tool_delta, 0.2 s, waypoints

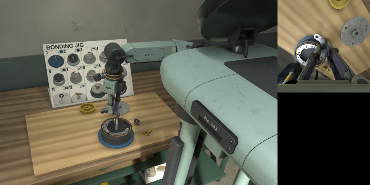R -60 619 873, 0 100 0, 38 0 93, 16. Base. Camera 726, 4 52 85, 100 -8 0

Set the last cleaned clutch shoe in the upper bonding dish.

R466500499500499519484 B500500500
